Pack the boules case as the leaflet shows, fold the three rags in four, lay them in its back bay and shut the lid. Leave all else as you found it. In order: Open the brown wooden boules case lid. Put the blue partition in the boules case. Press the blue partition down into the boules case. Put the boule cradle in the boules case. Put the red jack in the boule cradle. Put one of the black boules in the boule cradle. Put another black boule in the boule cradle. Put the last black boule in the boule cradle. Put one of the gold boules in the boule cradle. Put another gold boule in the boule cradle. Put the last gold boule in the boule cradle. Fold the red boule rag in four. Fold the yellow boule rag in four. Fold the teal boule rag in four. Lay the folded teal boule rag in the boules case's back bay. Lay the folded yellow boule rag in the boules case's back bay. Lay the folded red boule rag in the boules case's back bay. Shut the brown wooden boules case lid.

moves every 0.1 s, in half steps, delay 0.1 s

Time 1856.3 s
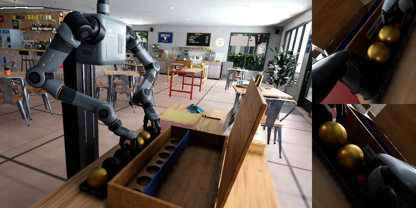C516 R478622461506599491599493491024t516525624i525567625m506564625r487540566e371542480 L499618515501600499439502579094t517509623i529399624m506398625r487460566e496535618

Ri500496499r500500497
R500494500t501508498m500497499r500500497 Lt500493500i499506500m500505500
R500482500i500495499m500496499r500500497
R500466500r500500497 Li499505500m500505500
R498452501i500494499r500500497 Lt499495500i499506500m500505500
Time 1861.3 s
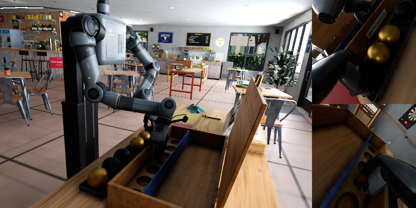C516 R512616443498600499459499409022t517526624i525567625m506563624r486543556e435556481 L499618515501600499439501579066t516494624i527412625m506411624r487458557e496535618

hold
hold
hold
hold
R500502500t501509498i500495499m500498499
Rt500503500i500498500m500499500
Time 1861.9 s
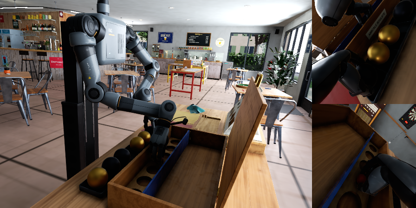C516 R512617443498600499459499409022t517526624i525567625m506563624r486543556e435556481 L499618515501600499439501579066t516494624i527412625m506411624r487458557e496535618

Rt500499500i500501500m500501500
Rt500499500i500501500m500501500
Rt500498500i500502500m500502500
Rt500498500i500502500m500503500
Rt500495500i500505500m500507500r500499502
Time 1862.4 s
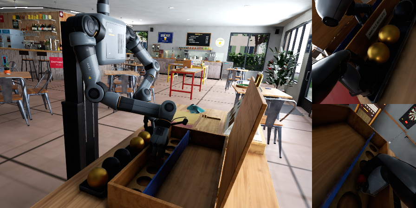C516 R512617443498600499459499409027t516524624i526569625m506566624r486543556e435556481 L499618515501600499439501579066t516494624i527412625m506411624r487458557e496535618

Rt500493500i501507500m500510500r500499505
Rr500499505
Rm500505500r500499505
Rt500499500r500499505
Rr500499505
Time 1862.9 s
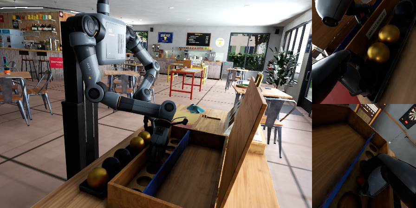C516 R512617443498600499459499409042t516517624i526576625m506576625r487541563e435556481 L499618515501600499439501579066t516494624i527412625m506411624r487458557e496535618

hold
hold
R500486500 L502490499
R500468500e495502493 L502480499
R500448500 L503466497
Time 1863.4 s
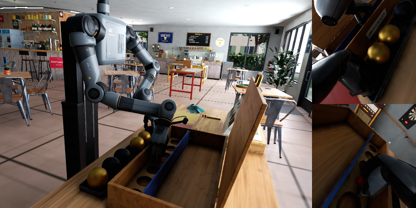C516 R512614443498600499459499409043t516517624i526576625m506576625r487540566e434557480 L500617515501600499439501579066t516494624i527412625m506411625r487458557e497534618

R496432499 L501458497
R489426500 L499442498
R478432499500498500500t500498500i500502500m500502500 L500434500
R462444501500490500500t500493500i501507500m500508500 L500430500e520472508
R448454502500480500500t500498500i500502500m500502500 L499434498e523472504
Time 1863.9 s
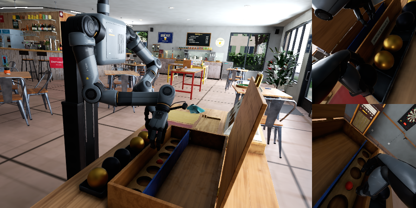C516 R508597443499600500462499407048t516515624i526579625m506579625r487540566e429558480 L500603514501600499439502579066t516494624i527412625m506411625r487458557e500529621

R433464503498474501500t500495500i500505500m500505500 L502446495502510499500e525470499
R425472504499474503500t500498500i500502500m500501500 L507462491504520499500e528468496
R424486506501476502500t500493500i501507500m500507500 L514474491504524499500e530464494
R424500506500476500500t501498500i500502500m500502500e398486488 L518482491504526499500e529464492
R421518505500478500500t501494500i501506500m500506500e394476477 L518486491504526501500e528464490
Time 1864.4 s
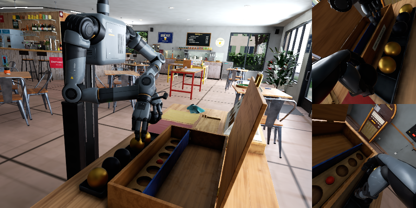C516 R489591444499600498485498401061t516508624i527586625m506585625r487540566e404557479 L503594513502600501453500588066t517494624i527412625m506411625r487458557e507521620

R423530504500480500500i500504500e398470482 L516488490504526501500e529464487
R432538501500482500500t500491500i501508500m500509500e411468490 L515486488502526499500e529464485
R441546500500484500500t500487500i501511500m500512500e427468492 L516486490502528499500
R458552500t500488499m500512500 L517486489504528499500
R473556501i501507499 L516486490504526499500
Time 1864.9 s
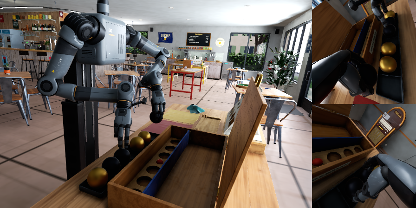C516 R472601444499600498500498400089t517494624i528599625m506599625r487540566e382549476 L507592510503600504477497597066t517494624i527412625m506411625r487458557e515511616

R485556501 L517486489504526501500
R494550500 L517486489504526501500
R497542499 L517486489504526499500
R499538498502500499500 L516486490504526499500
R500528500 L517484489504526501500
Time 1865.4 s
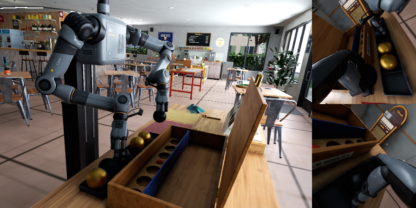C516 R471614444499600498500498400094t517491623i529602624m506602625r487540566e382549476 L511589508505600507501493600066t517494624i527412625m506411625r487458557e521500609

R502520499 L517484489504526501500
L519486487502526499500e520442450
L522490486504526499500
R497500499 L529496481506526498500
L535500474507526495500
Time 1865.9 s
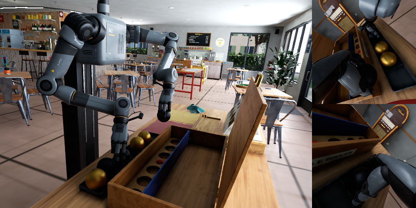C516 R471617444499600499500499400094t517491623i529602624m506602625r487540566e383550476 L517588505507599509526489596066t517494624i527412625m506411625r487458557e526484595

L543504472508524493500
L550508469507524491500
L550514469507524491500
L547518470508524493500
L532526478507518495500
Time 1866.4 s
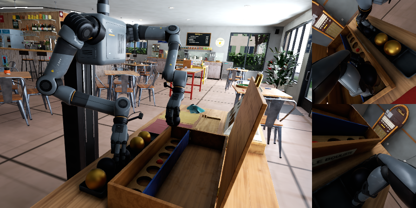C516 R471617444499600499500499400094t517491623i529602624m506602625r487540566e383550476 L530592497517598513545480587066t517494624i527412625m506411625r487458557e526482577

L520536484503512497500
R498500501500500500500 L508544493
Rm500501499 L504544499e494536483
L501546502e493532486
L500542500e493534486
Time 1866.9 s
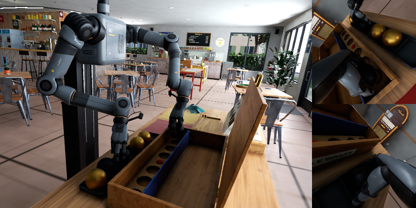C516 R471617444499600498500498400094t517491623i529602624m506602624r487540566e383550476 L534605495518597514550479584066t517494624i527412625m506411625r487458557e524494572

L499538498
L501530496
Rm500501500 L499524498
L498520501
L499516503
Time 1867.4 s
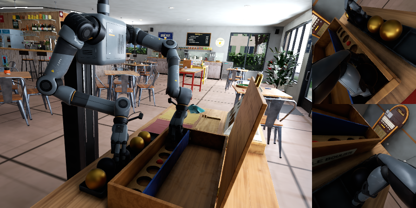C516 R471617444499600499500499400094t517491623i529602624m506602624r487540566e383550476 L534614495518597514550479584066t517494624i527412625m506411625r487458557e522502570

L496510501
hold
Rm500502501
hold
hold
R496500499t500504501i500496501m500498500 L497500499
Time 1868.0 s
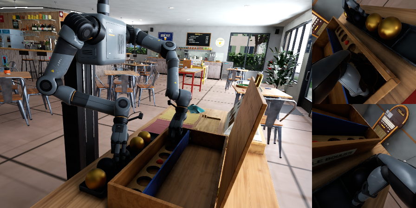C516 R471617444499600498500498400095t517491623i529602624m506603625r487540566e383550476 L534616495519597514550479584066t517494624i527412625m506411625r487458557e521503570

Rt500506500i499494500m500497499
Rt500506500m500496499 L497502499
Rt500504500i500496500m500496500 L499508498t503470496i499516499m500514498r500499500
Rt500504500i500495500m500494500 Lt501490500i500505500m500505500r500499500
Rt500505500i500495500m500494500 Lt499500500i500499500m500499500r500501500
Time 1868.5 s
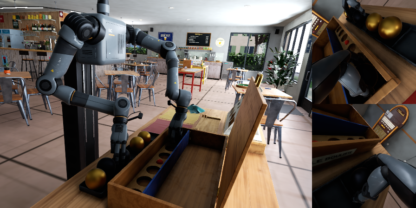C516 R471617444499600498500498400080t517499624i528594625m506597624r487540566e383550476 L534616495519597514550479584067t517495624i527412625m506412624r486457557e521504570

Ri500496500m500495500 Lt500501500i500498500m500498500r500501500
Rt500504500i500495500m500495500 Li500497500m500497500
Rt500499500i500495500m500495500 Lt501500500i500497500m500497500
Ri500501500m500495500 L499504503502500499500t500505500i501493500m500494500r500500502
Rm500495500 Lt500507500i501490500m500494500r500501505
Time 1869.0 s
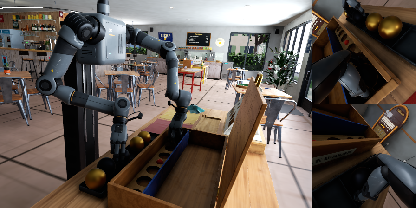C516 R470617444499600498500498400071t517501624i527589625m506589624r487540566e382550476 L534616495519597514550479584074t517499623i527410625m506407625r487458557e521504570

Ri500499500m500500501 L498504501t500505500i501489500m500497500r500501505
Rt500515500i499491500m500494499r500500499 Li501489499r500501506
Rt501530498i499484500m500487498r500500497 Lt500504499i501491498m500501500r500501505
Rt502540494i498480498m500481496 Li500498499
Ri499481499r500500497 Li500501500r500500502
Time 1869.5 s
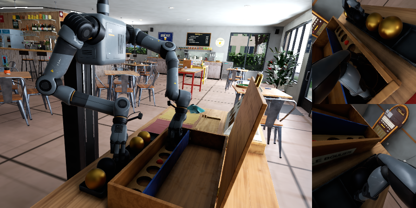C516 R470617444499600499500499400067t516504624i527587625m506587624r487540564e382550476 L533617495519597514550479584084t517502624i529398624m506404624r487460566e521504569

Rt503540494i498479498m500480496r500500497 Li500504501
Rr500500497 Li500504501
Rt504540493r500500497 Li500504501
Li500504501
Rr500501497 Li500504501
Li500504500
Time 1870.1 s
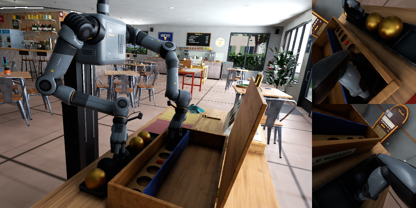C516 R470617444499600499500499400066t516504624i527587625m506587624r487540559e383550476 L533617494519597514550479584083t517502623i528402625m506404624r487460566e521504569

R500498500 L504500505
R500490500t505540493r500501499e499496492 L503490503
R500480500 L503476503
R502466499 L501458504i500501500e513458506
R501454502 L499444504e515448507
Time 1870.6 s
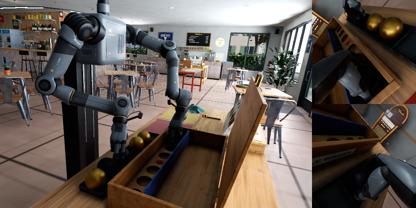C516 R470615444499600499500499400066t517505624i527587625m506587624r487542557e382549476 L534613494519597514550478584080t517501624i528405625m506405625r487460566e522500570

R501438502 L499430504
R501432502 L500420506t500505500i500499500m500499500
R501428502 L502424518496494501500t500504500
R501426504 L503434531493486505500t500500501i500498500m500498500e512438545
R512432510500502500500e501504502 L505448549491478505500t500498500e508440557
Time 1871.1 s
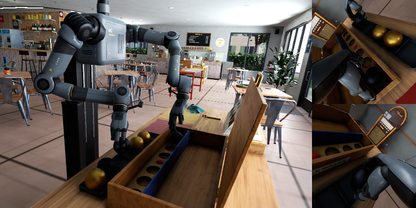C516 R471599444499600499500499400066t517505624i527587625m506587624r487542557e380548476 L534595497518597513547480586086t517506623i528404625m506404625r487460566e526483578

R526444520502506499500e535518502 L506460564489474506500t500499500i500498500m500498500e503446567
R547462530502510499500e563530509 L504464569488472509500
R564478536503512501500e580536516 L502462571488470509500t500502500i500498500m500498500e493458581
R571484538504514499500e588532519 L502460571488470507500e487470592
R571484538504514499500 L501466572488472507500i500499500e480490603
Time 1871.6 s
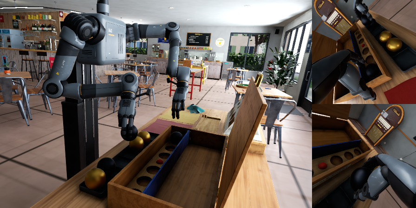C516 R481589451499600501492500400066t517505624i527587625m506587624r487542557e396555479 L535583513510599506525491596088t517506624i528401625m506401625r487460566e525471599

R569484537504514499500 L501472572491472505500m500499500
R569486537504512499500 L501480574493470505500
R567490538504512499500 L500488577495468504500
R565492538504512499500 L501494578497468503500
R567498538503514497500e575498513 L503496580499468503500
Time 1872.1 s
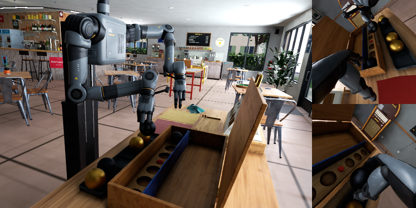C516 R500587461500600504480504402066t517505624i527587625m506587624r487542557e419558485 L535577532505600501497499600090t517506624i528400625m506400625r487460566e515475627

R567502539503514497500e576494498 L503496580499468503500
R567502539504514499500e576490504 L503494578497470503500
R569502539504512499500 L503492578497470503500
R565504538504512499500 L504494571499472503500
R558510536503512497500e560482514 L506496564499476503500
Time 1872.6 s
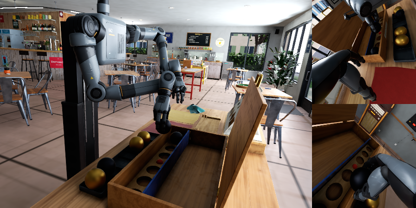C516 R519589471502600507468507406066t517505624i527587625m506587624r487542557e439555489 L537575552502600500469501595090t517506624i528400625m506400625r487460566e499476644

R541524526501508497500e541488496 L501498551499480503500
R524538515501504497500e524494483 L500498540498484501500
R508548504e509498471 L499496528500488500500
R499550498e502500465 L500494519500492500500
R496548495e499502475 L500498511
